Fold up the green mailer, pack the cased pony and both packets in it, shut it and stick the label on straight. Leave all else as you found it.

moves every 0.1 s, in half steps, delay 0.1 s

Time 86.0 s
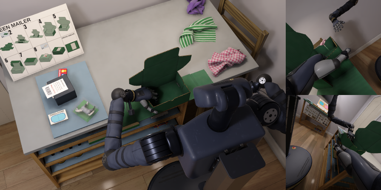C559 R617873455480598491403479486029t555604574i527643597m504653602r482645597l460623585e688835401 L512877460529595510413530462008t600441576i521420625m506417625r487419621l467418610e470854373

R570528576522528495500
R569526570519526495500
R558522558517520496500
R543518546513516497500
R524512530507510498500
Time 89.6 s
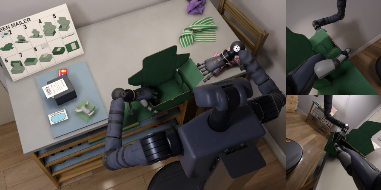C559 R587861491481598493409480463026t555604574i527641599m504648608r482644598l460623585e663842448 L512877460529595510413530461009t600442576i521419625m506417624r487419621l467418610e470854373

Ri500503496m499508491 Lt493483492i501502501m496508502
Ri500503496m500511486r500501499 Li502504501m496508503
Ri500501498m502504495 Lt493486496i503506501
R490498500t505498502i500500501 Lt492488499i503508500
Rt520479513i499492509m503497502r501499500l500500501
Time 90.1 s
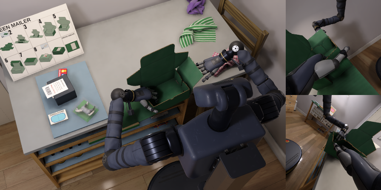C559 R586860491481598493409480464025t555604574i526640600m502648609r482644599l460623585e662842448 L512877460530595510413532462006t601437571i521418626m502416625r487419621l467418610e470854373

Rt521450532i497483515m502483509r502491508l502496505
Rt496422545i496474518m502470512r504478515l506490511
Rt452410538m501468509r505481512l509488512
Rt442430519i498483509r504477511l509487511 Lt494485489i496498499m504505499
Rt457462503m501493500r502485506l506493506 Li494497498m505508499
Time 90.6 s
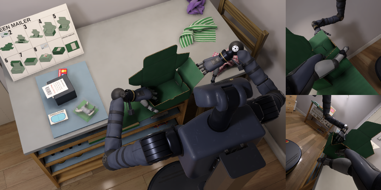C559 R585860490480598493409479464071t560528621i522615620m503612626r485622616l466614595e662842449 L512877460530595510413531462002t599435572i523421626m501417626r487419621l467418610e470854373

Rt481484497m501498499l502497502 Lt495485490i494497498m505511498
Rt493494498l501497502 Lt494486490i495499499m505513499
Rl501497502 Lt493485489i500501500m504512500
R493500502498498506500t499510501i500487501m501494499r500491500l501494504 Li503502501m503511501
R486498499492496516500t499512501i500483501m500489499r500488500l501490505
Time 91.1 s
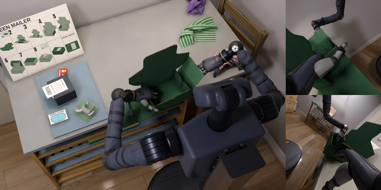C559 R585860490480598493409479464096t516488623i521606624m504603626r487607622l472604603e662842449 L512877461528595511413530462000t602430560i517418624m506415624r487419621l467418610e470854373

R478496498488494527500t500512501i500486501m500489500r500489500 Lt492496510i505503502m496508501
R474496494486494533500t500511500i500487500m500488500r500488500l500492503 Li505505502m495510501
R472496493485494534500t500512500i500494500m501495500r500488500l500489502 Li505507502m495509502
R472496493484494536500t500512500i500495500m501496499r500488500l500492501 Li503508500m496509501
R468494492485494537500t499500500m501500499r500494500l500493500 Li500509499m497510501
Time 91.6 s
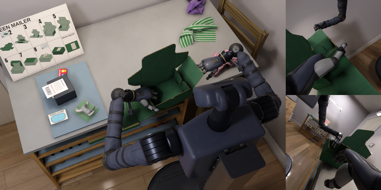C559 R580859488459589481418455465060t515507625i521583625m503579626r487588622l472589609e657847446 L512877460530595509413531462000t601430562i523419627m503416625r487419621l467418610e470854373

R462494490486494535500t500507500i500493500m501500500r500495500l500497500 Li497504499m499510501
R451494483488494527500t501516498i500488499m501499499
R444492477492496516500t502523496i500486498m501499499r500498500
R444496477496498507500t500498500i500503500m500507500 Li498498499m504503500
R460498485m500508501 Lm506503499
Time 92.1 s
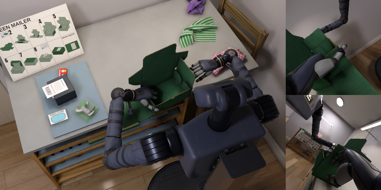C559 R569856484437572469435430469032t516525623i521572624m504573624r487580622l472582609e648854442 L512877460530595509413531462000t600430565i522423626m501418626r487419621l467418610e470854374

R466500488t499487502m500510502 Li499495499m505506499
R453506482i500511502m500508502 Li499496499m505509499
R447512477504500493500i500512502 Li500496500m504511500
R457516483509502479500i500509501m500499500 Li500501500m503510501
R474516491514502470500m500497499
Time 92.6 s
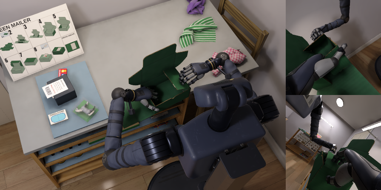C559 R559855479437571469436430469051t515515624i521578625m504583626r487580622l472582609e643856441 L512877460528596509413529461000t600430564i520417625m506417624r487419621l467418610e470853373

R480518496517500467500t500503500m500500499r500498500l500497500
R480522496516500464500t501509500i500496500m500499500r500497500 Li501502501m496502501
R483522496516500464500t501511499i500495499 Lm495502502
R485528496515500466500i500495499 Lm495503502
R484536497514500467500 Lm495506503
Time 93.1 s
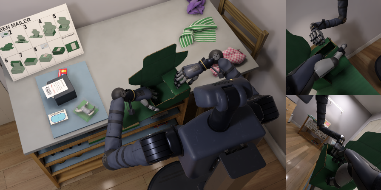C559 R554859477463591483418459460054t515512624i521581626m504582625r487577622l472579609e644852448 L512877460528595509413530461000t599429565i521419626m505418624r487419621l467418610e470853373

R487544497513500472500t501509500i500499500m500499500 Li499501499m496508502
R491552498511500478500i500501501
R494554501508500481500t502511500i500500501r500499500
R497550503507500479500t502512499i500499500
R499538504506500484500t502513499i500497500
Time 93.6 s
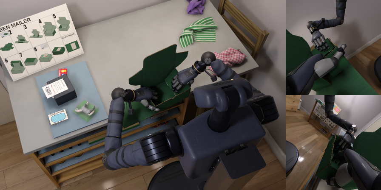C559 R554868476486599495411486457052t514513624i521579626m504581625r487577622l472579609e642850452 L512877460529595508413530462000t598428566i520420625m502419625r487419621l467418610e470853374

Rt501509499i500498500
Rt501506500i500501500m500501500
Rt501504500i500502500
Rt501503500i500502500
R496508507497498500500t501502500i500502500m500501500
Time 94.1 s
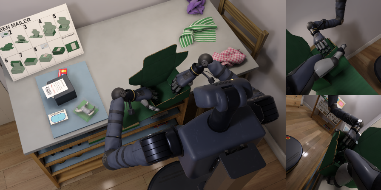C559 R554872477493600499410493456049t514515624i521579626m504581625r487577622l472579609e641849453 L512877460529595508413530462000t598428566i520420625m501419625r487419621l467418610e470853374

R496508515497494500500t501501500i500502500
R497508523498492499500m500501500
R497506526498494499500t500502500
R498504527498494499500t500505500i500498500m500499500r500502500l500503500
R498504527498494499500t500499500m500497500r500502500
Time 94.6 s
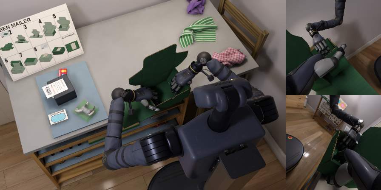C559 R554873479494600498412493452051t515516624i521581626m504582625r488578622l472579609e639848455 L513877460529595508413530462000t598427566i520420625m501419625r487419621l467418610e470854374

R498504522498494499500i500499500r500502500l500502500
R497504500500502500500i500499500 L498504506500500500500
R499504494i500498500
Lt497497501i501499501m504500499
Rm500499500 L500506500493498502500t497499503m505496498
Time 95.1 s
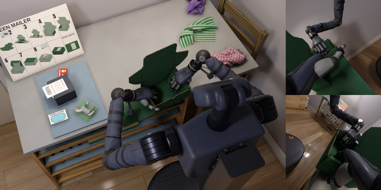C559 R553873481494600497413493451050t515515624i521580626m504580625r488580622l472582609e638848456 L512877460530595511413532463000t596426566i520420625m500422626r487419621l467418610e470854373

Lt497499504m505495497
Rm500498500r500499500 Lt497500504m505496498
R500502503500498500500 L499510502495498503500t498500504m501500500
R501502506498496499500 L497524500489496507500t498500503m499502502
R501502508498494499500 L496534499486494507500t498500503m497503502
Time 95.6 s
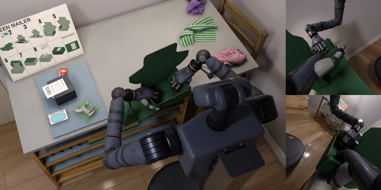C559 R554873481494600497413493450049t515515624i521580626m504579625r488580622l472582609e638848456 L512877460529595508413530462000t595426570i521419626m507417623r487419621l467418610e470853374

Ri500498499 Li499502499m497504502
Lt498498501i499503499m495507503
L496536502i500505499
Lm495508503
Rt500503500i500500501r500496500l500496500 Li500500501
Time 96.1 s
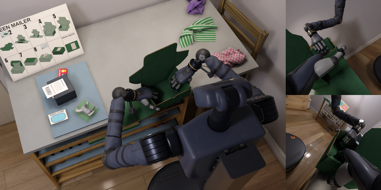C559 R554873482494600497415493448049t515515624i521579625m504579625r488580622l472582609e637847457 L513877460528596507413528460000t595427571i520421625m505417624r487419621l467418610e470853374

R501504511t500505500m500499500r500495500l500495500
R504506514m500499500r500495500l500495500 L495536503489496507500
R506506515t500504500m500499500r500499500l500495500
R503504515t500504500m500500499l500495500
R504504517499502502500m500500499l500495500
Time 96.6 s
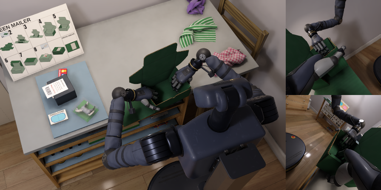C559 R555873483494600497415493448044t515520624i521579626m504579626r488576622l472576609e638847457 L513877460528596507413529460000t594427572i521421626m503417625r487419621l467418610e470853374

R506504515t500504500m500500499l500495500
Rt500504500m500500501l500495500
Rm500501501l501500500
Rt499504500l500501500
Rt499504500
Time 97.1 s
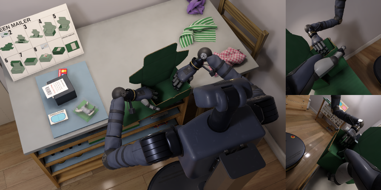C559 R556873485493600497415493449039t516525624i521579626m504580625r488576622l472571609e639846457 L513877460529596507413529460000t594427572i521421626m503417625r487419621l467418610e470853374

R499504507496502505500
R499504507492502509500t500504500
R501506508491500511500t500504500
R501504508491500514500
R499504507491500514500t500503500
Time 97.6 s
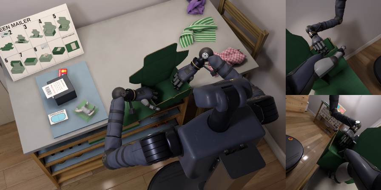C559 R556873485488599493415486449034t515531624i521579626m504580626r488577622l472573609e639847456 L513877460529596507413529460000t594427572i521421626m503417625r487419621l467418610e470853374

R499506507493500512500t500504498i500497499m500498499l500502500
R498504506494500508500t502518493i500489498m500494498r500497499
Rt504530487i500482497m500491498r500495499
Rt504534484i499481496m500491498r500494499l500498500
hold
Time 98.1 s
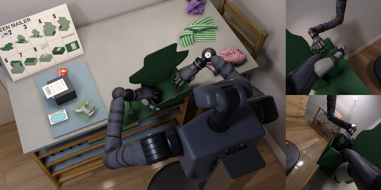C559 R557873485479597488417476450025t515535623i521575625m504576624r488575621l473575609e640848454 L513877460529596507413529460000t594427572i521421626m503417625r487419621l467418610e470853374

Rt504532484i499483496m500493499r500495499
Rl500498500
hold
Rl500499500
hold
